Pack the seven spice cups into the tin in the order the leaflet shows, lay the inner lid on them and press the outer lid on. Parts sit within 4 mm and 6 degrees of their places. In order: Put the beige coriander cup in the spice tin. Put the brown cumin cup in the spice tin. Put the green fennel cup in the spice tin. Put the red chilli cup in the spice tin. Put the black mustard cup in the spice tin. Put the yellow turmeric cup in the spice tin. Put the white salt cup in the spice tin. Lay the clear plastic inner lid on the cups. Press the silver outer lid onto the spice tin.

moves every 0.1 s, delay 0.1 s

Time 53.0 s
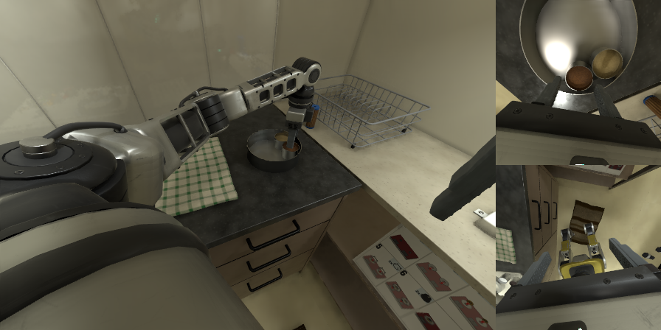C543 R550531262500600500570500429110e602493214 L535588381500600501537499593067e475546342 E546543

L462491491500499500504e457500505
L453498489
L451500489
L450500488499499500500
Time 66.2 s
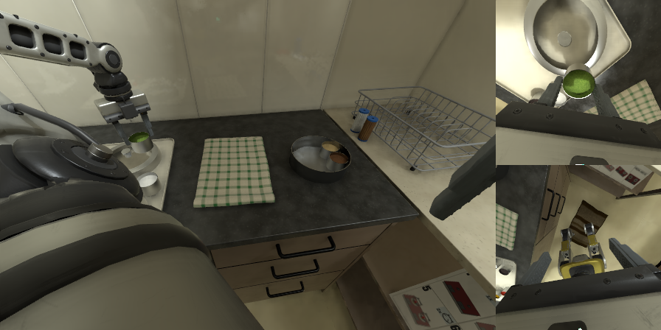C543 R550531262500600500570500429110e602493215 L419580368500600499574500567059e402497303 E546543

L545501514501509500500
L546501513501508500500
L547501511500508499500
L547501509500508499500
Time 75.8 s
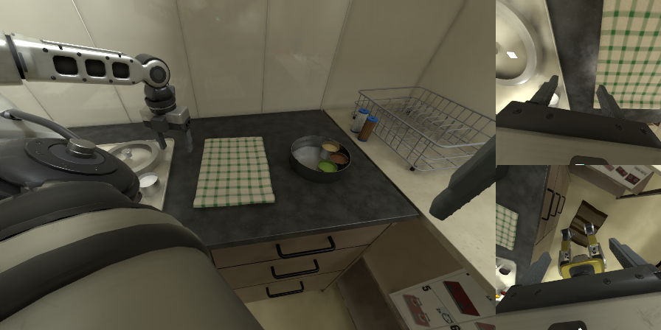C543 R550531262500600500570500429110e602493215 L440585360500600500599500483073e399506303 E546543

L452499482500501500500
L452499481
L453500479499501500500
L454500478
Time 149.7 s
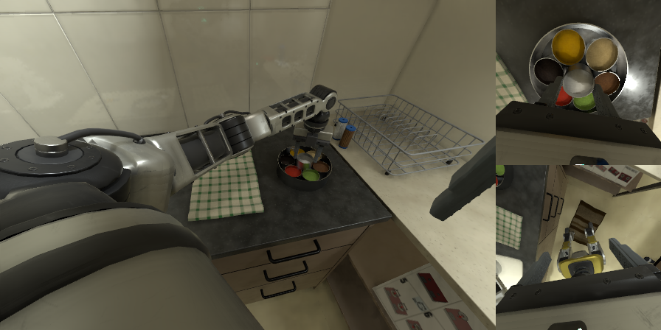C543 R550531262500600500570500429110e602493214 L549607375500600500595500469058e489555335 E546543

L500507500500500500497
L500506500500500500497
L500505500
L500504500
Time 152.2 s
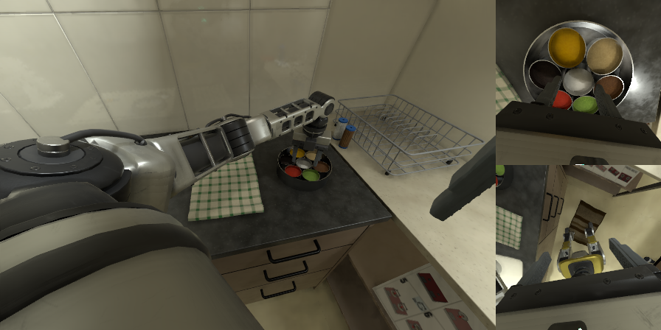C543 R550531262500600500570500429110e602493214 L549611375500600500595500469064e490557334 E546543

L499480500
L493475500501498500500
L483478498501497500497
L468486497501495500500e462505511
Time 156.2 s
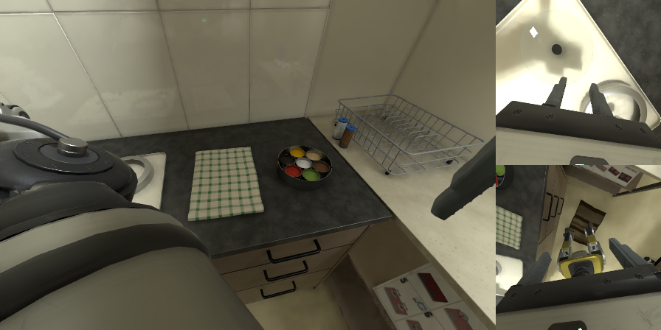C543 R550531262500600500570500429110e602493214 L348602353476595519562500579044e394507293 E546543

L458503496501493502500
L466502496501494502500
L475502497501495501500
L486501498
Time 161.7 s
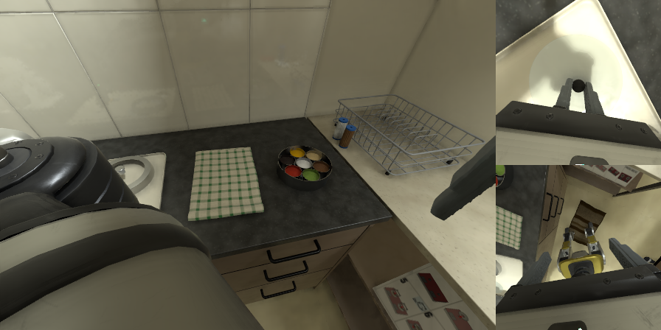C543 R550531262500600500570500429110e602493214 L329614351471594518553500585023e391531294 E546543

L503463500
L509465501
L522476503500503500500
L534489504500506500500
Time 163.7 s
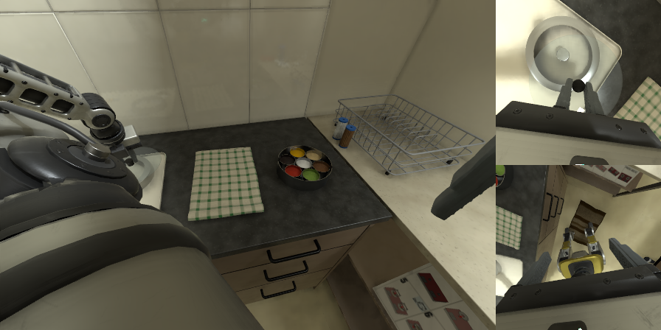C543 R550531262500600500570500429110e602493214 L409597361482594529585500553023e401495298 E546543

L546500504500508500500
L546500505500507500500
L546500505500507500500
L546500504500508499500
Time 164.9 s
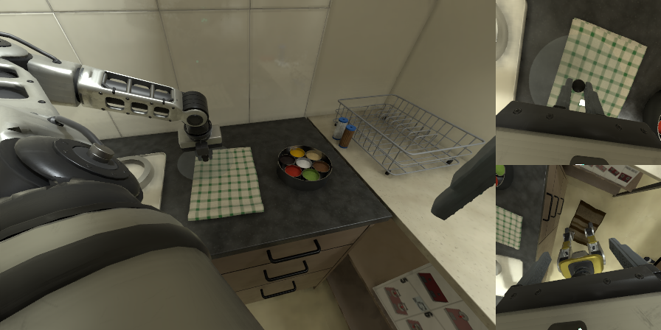C543 R550531262500600500570500429110e602493214 L466598367492594533597500523023e409521322 E546543

L546502504500507500500
L546501504500508500500
L546501505500508500500e533534517
L546501505500507500500e536528516
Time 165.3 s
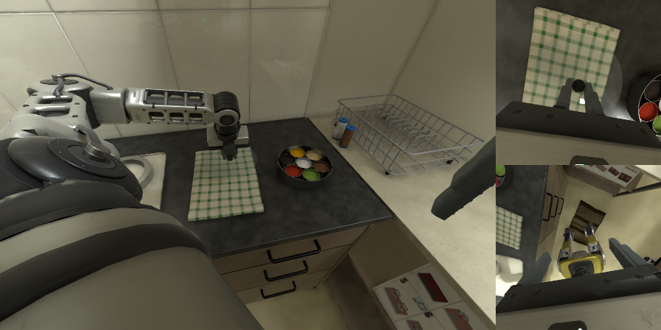C543 R550531262500600500570500429110e602493214 L486599369496594534599500512023e419538331 E546543

L547501504501507500500
L547501504501508500500
L546501504500508500500
L545501505500508499500
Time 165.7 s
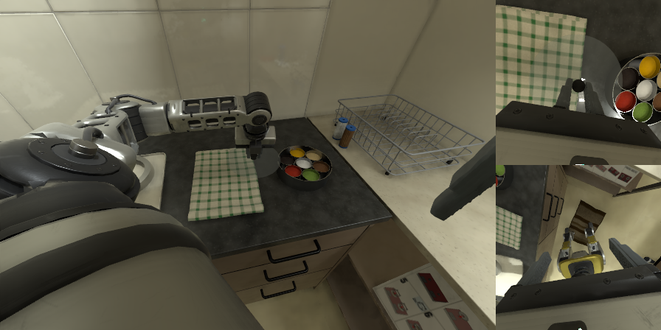C543 R550531262500600500570500429110e602493214 L508600372500594534600500499023e440551338 E546543

L546501505500508499500
L546501504500507500500
L546501504501507500500
L545501504501508499500
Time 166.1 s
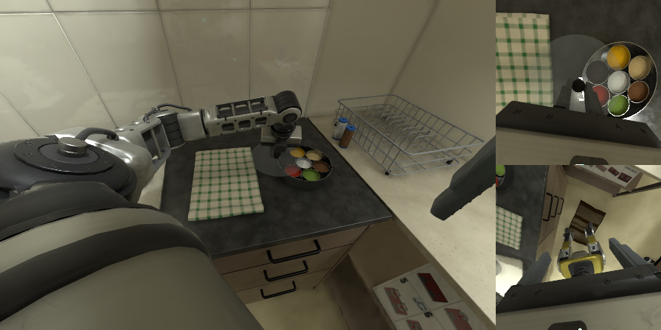C543 R550531262500600500570500429110e602493214 L526600374503594533599500490023e454555340 E546543

L541501504500507499500
L537501504500506500500
L530500503501505500500
L522500502501504499500e520496499
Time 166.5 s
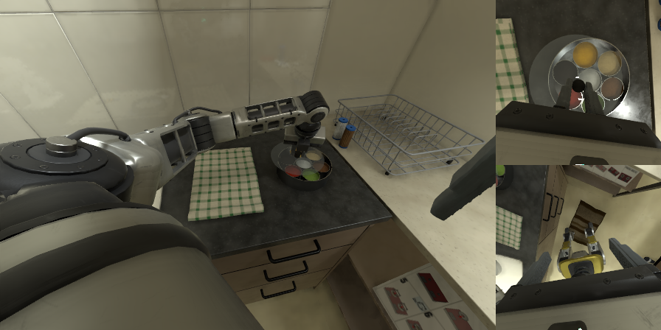C543 R550531262500600500570500429110e602493214 L544601376507594533598500480023e470557339 E546543

L512500502
hold
L500499500500500500500
hold
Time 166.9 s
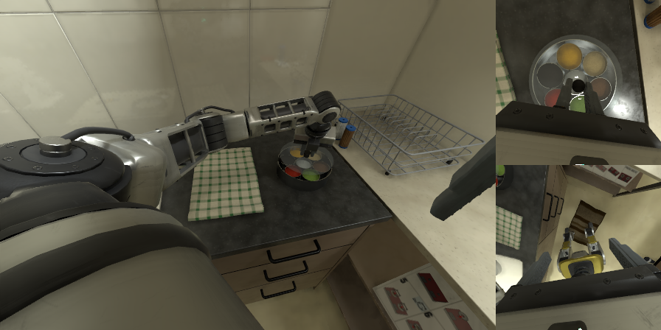C543 R550531262500600500570500429110e602493214 L550601376509594533597499476023e476556339 E546543

hold
hold
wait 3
L499502499
L499504499
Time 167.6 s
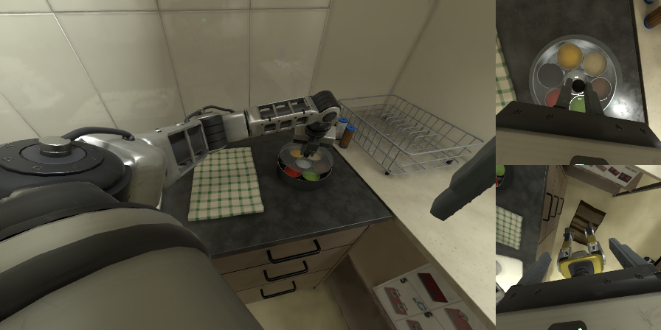C543 R550531262500600500570500429110e602493214 L550601376509594533597500476023e476556339 E546543

L499505499
L499506499
L499507499
L500507500
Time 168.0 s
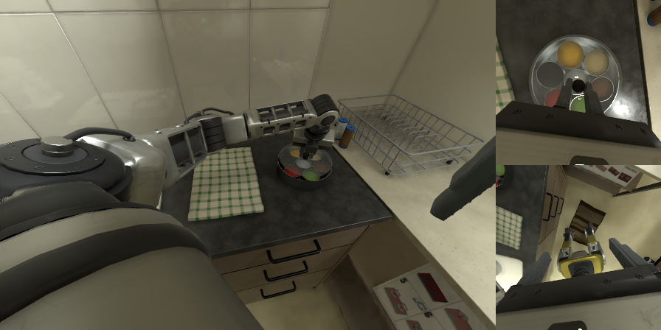C543 R550531262500600500570500429110e602493214 L549604376508594533597500476023e475556339 E546543

L500505500
L500504500
hold
L500500500499500501500
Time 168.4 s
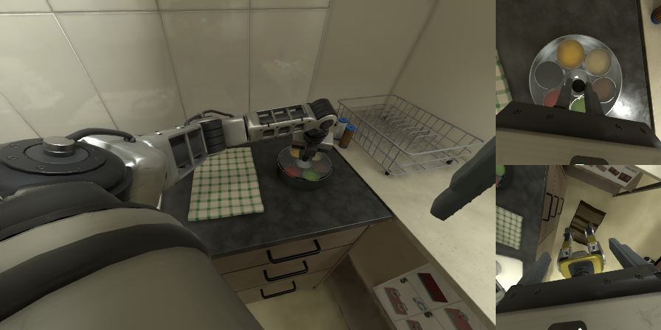C543 R550531262500600500570500429110e602493214 L549606376509594533597500476023e475558338 E546543

hold
L500499499500500500500
hold
L500500500
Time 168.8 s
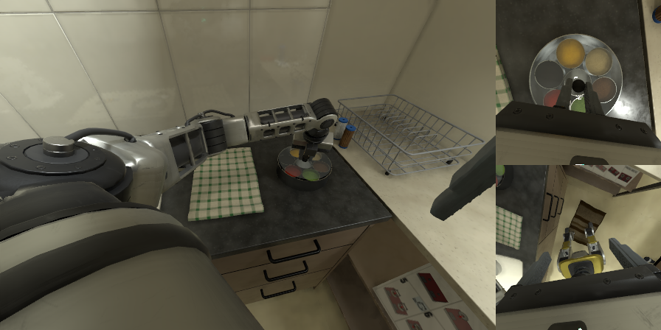C543 R550531262500600500570500429110e602493214 L549606376508594533597500476023e475558338 E546543

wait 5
L500500500
L501501500
L501502500
L500503500
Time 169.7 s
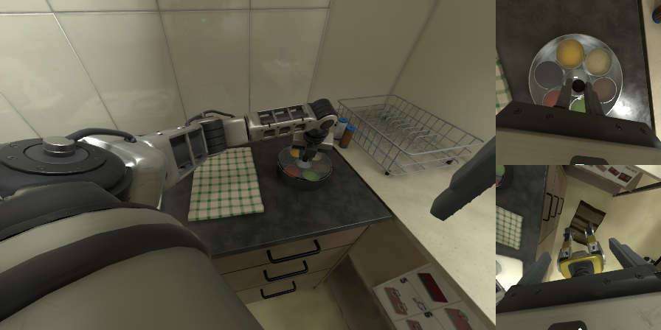C543 R550531262500600500570500429110e602493214 L549606376508594533597500476023e476558338 E546543

L500503500
L500503500
L500503499
L500503499
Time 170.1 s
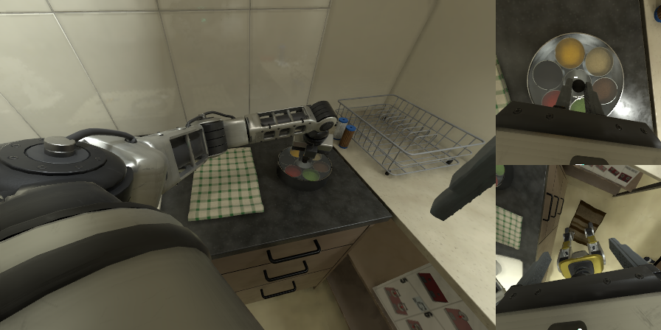C543 R550531262500600500570500429110e602493214 L549608376508594533597500476023e476558338 E546543

L500503500
hold
hold
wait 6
L500500500500500500521
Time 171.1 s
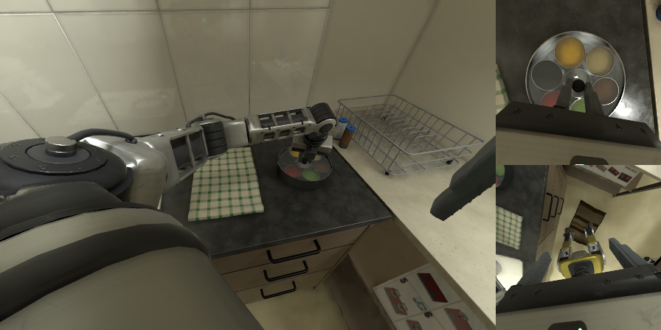C543 R550531262500600500570500429110e602493214 L549609376508594533597500476023e476559338 E546543

hold
hold
hold
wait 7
L499492500
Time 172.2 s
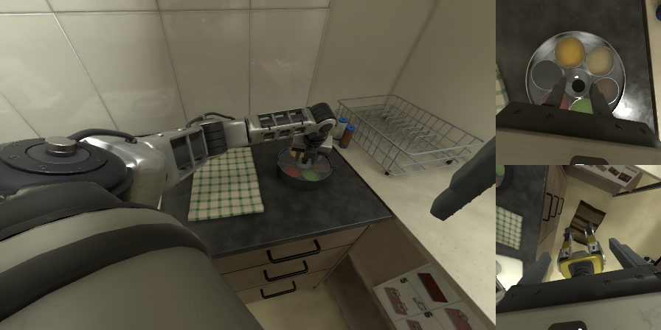C543 R550531262500600500570500429110e602493214 L549609376508594533597500476044e476559338 E546543

L497484500500500500503
L488481499499499500500
L477485498498498500500
L463491497498496500500
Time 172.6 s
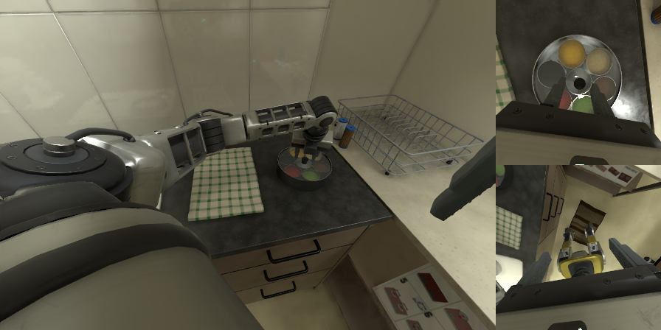C543 R550531262500600500570500429110e602493214 L546602375508594532597500477047e470557339 E546543

L454496496497496500500e456495504
L450498495497495500500
L450499495497495500500
L449500494496495501500
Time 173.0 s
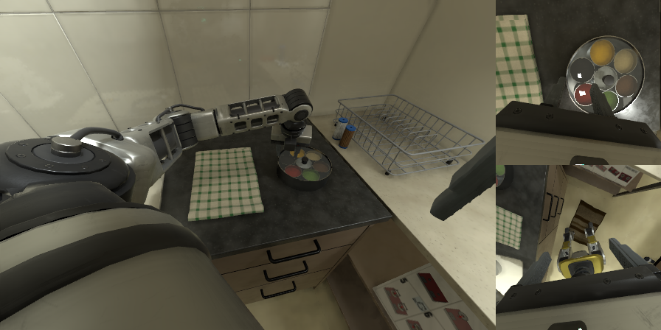C543 R550531262500600500570500429110e602493214 L529601374507595530598499483047e456555340 E546543

L449499495496495500500
L449499496496496500500
L449499496496496500500
L450499495497495500500
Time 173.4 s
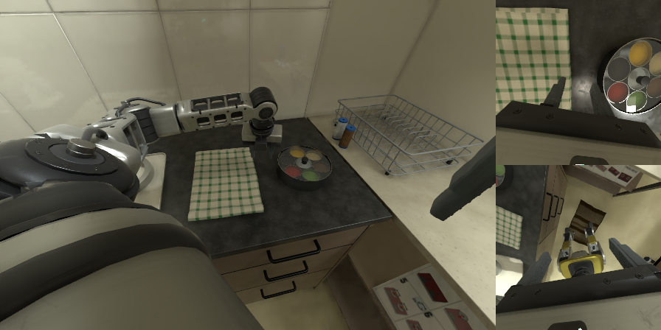C543 R550531262500600500570500429110e602493214 L505600371505597525599498490047e431547336 E546543

L450499495497495501500
L449499495496495501500
L450498495496495500500
L450498495497495500500
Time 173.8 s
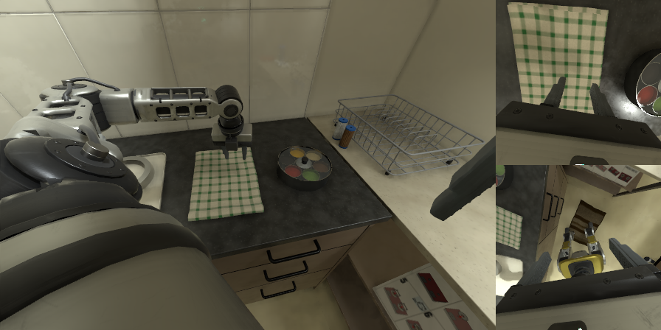C543 R550531262500600500570500429110e602493214 L483600369503598520600498498047e415531328 E546543

L450498495497496500500
L450499495496496500500e481462476
L450499495496495500500
L450499496497495500500
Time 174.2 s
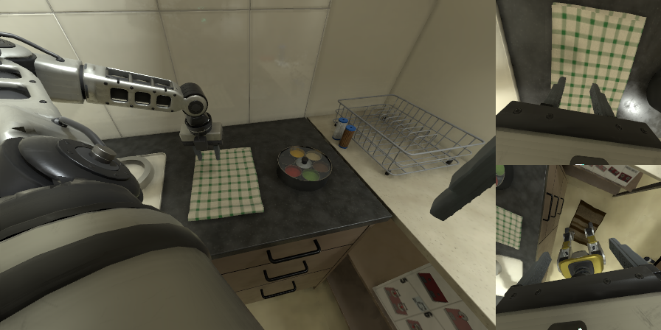C543 R550531262500600500570500429110e602493214 L461599367502599516600498504047e406514318 E546543

L449498496497495500500
L449498495497495500500
L450498495497495500500
L451499495496496500500
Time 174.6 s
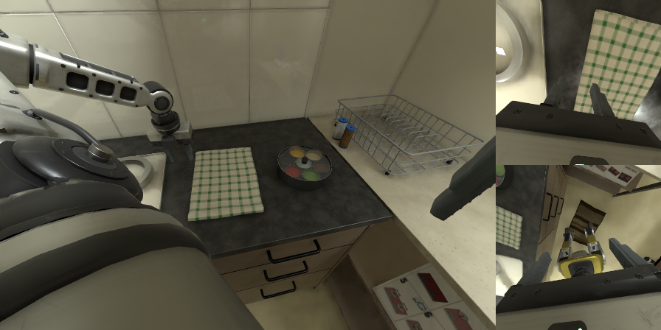C543 R550531262500600500570500429110e602493214 L442598365501599512599497511047e403505311 E546543

L451498495496496501500
L450498495497495501500
L450498494497495500500
L450498495497495500500
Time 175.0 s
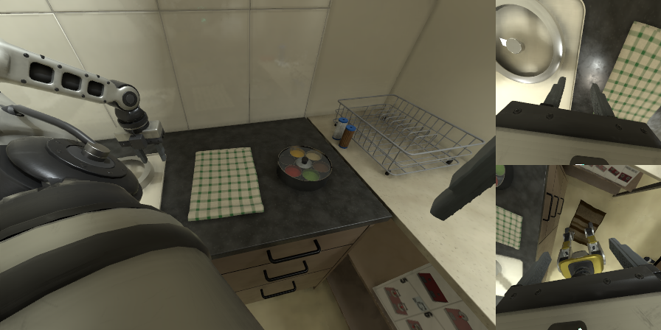C543 R550531262500600500570500429110e602493214 L421598362500600507598498518047e401501303 E546543

L450498495497496500500
L453499495497496500500
L458499496497496501500
L467499497498497501500
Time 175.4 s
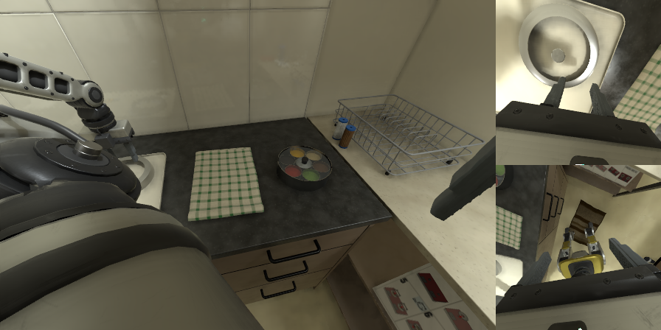C543 R550531262500600500570500429110e602493214 L400597360501600503597499524047e398502299 E546543

L476500497498498500500
L487500498
L496500500
hold
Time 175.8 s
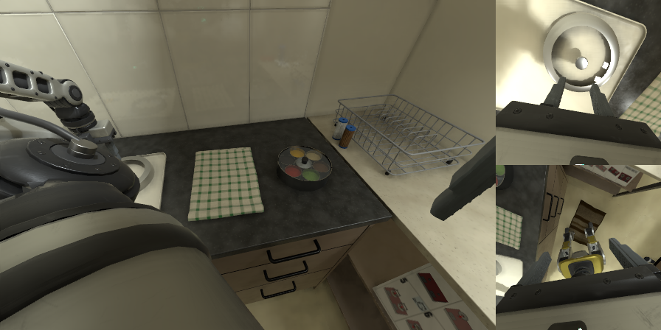C543 R550531262500600500570500429110e602493214 L389597359501600500596499528047e397504298 E546543

hold
hold
hold
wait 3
L500503502
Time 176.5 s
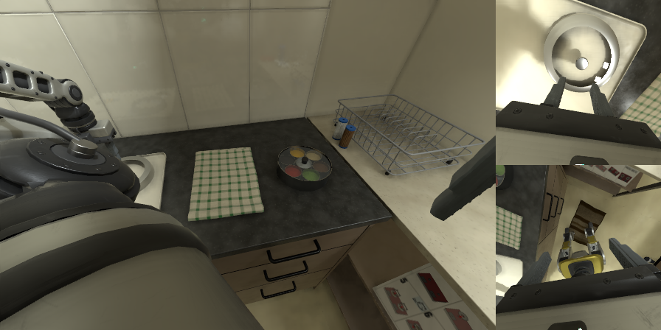C543 R550531262500600500570500429110e602493214 L389597359500600500596500528047e397504298 E546543

L499506504
L499510506
L500512508500499500500
L499514509
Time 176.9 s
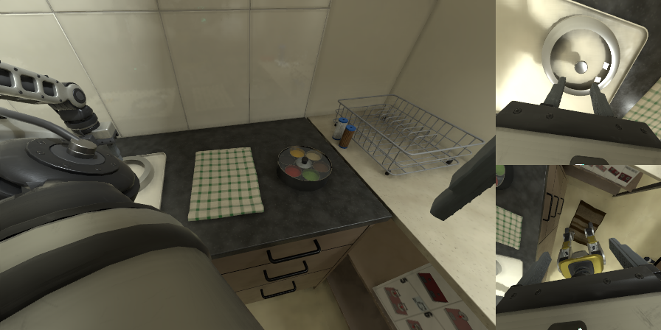C543 R550531262500600500570500429110e602493214 L389600361500600500596500528047e397505300 E546543

L499515509
L499516507500500501500
L499516504
L499516502
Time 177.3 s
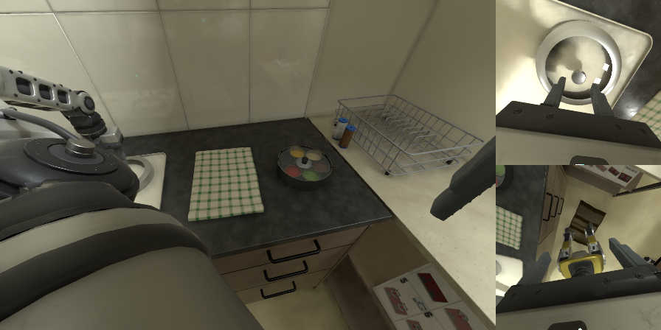C543 R550531262500600500570500429110e602493214 L388606364500600500596500528047e398510305 E546543

L500515501
L500513500
L500510500
L500505500
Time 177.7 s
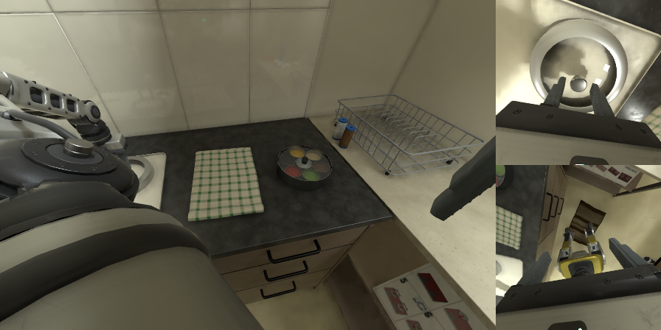C543 R550531262500600500570500429110e602493214 L388613365500600500596500529047e399514308 E546543

hold
hold
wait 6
L500500500500500500460
L500500500500500500460
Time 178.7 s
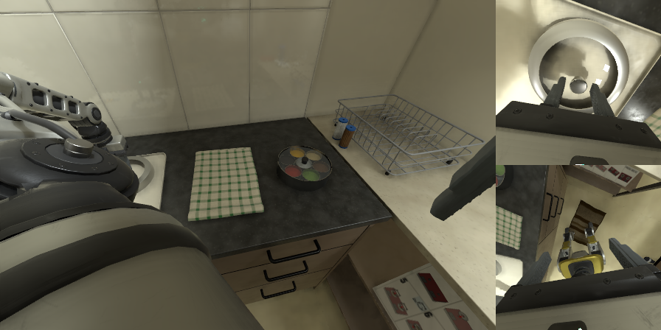C543 R550531262500600500570500429110e602493214 L388613365499600500596501529047e399514308 E546543

L500500500500500500460
L501500500500500500490
L501500500500500500490
L500500500500500500490
hold
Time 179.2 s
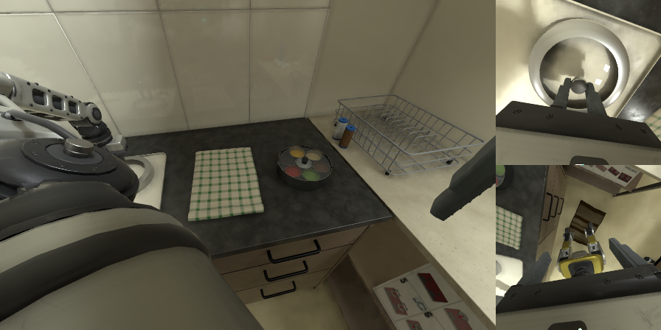C543 R550531262500600500570500429110e602493214 L388613365499600500596501529029e399514308 E546543

hold
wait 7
L500491500
L500482500
L500472500
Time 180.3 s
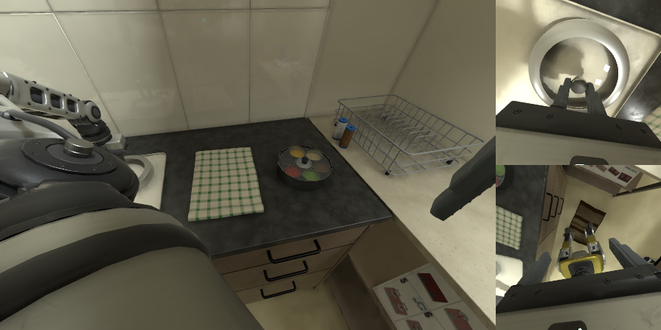C543 R550531262500600500570500429110e602493214 L388610364499600500596501528029e399512307 E546543

L502467500
L506466501500501500500
L514470501
L527482501500503499500
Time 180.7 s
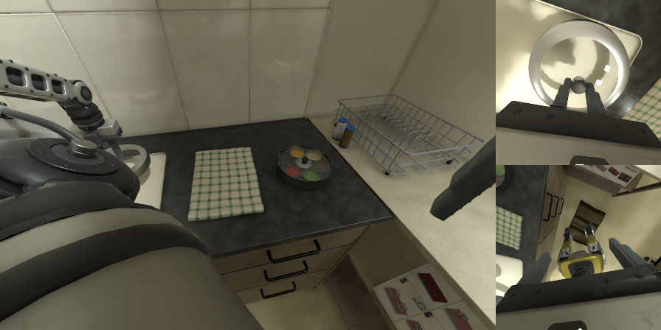C543 R550531262500600500570500429110e602493214 L390597365499600500596501528029e398507303 E546543

L539493502500504499500
L544499503500505500500
L545500503500505500500
L545500503500505499500
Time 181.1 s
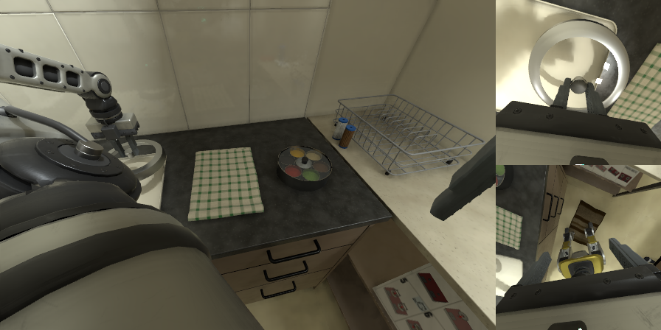C543 R550531262500600500570500429110e602493214 L409594366499600500598501521029e400504304 E546543

L546500503500505499500
L546500502500505500500
L546500502500505500500
L546500503500505499500
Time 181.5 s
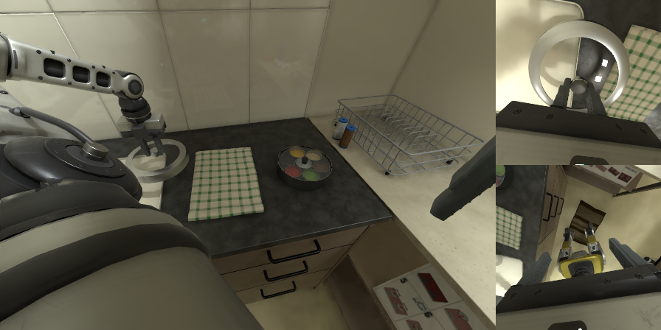C543 R550531262500600500570500429110e602493214 L426595367499600500599501515029e402505308 E546543

L545500503500505499500
L544499503500505500500
L545499503500505500500
L545500503500504499500
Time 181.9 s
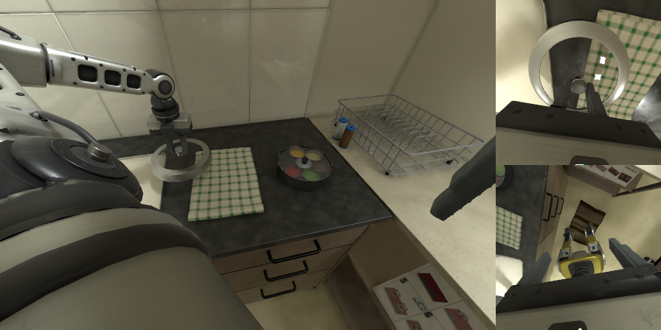C543 R550531262500600500570500429110e602493214 L445594368500600500600500507029e405510315 E546543

L545500503500504499500
L545500503500505500500
L545500503500505500500
L545499503500505500500
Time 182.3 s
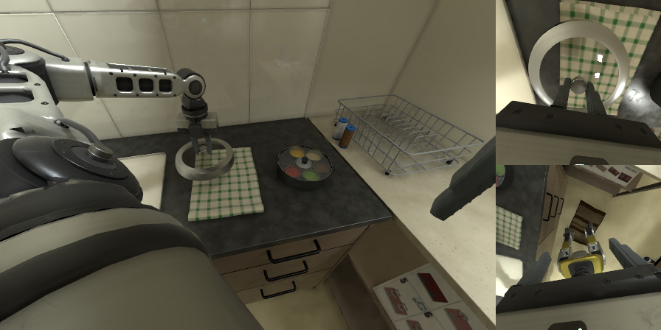C543 R550531262500600500570500429110e602493214 L465595370500600500600500500029e410522324 E546543

L545499503500505499500
L545499503500505499500
L545499503501505500500e535529518
L545500503501505500500e538523517
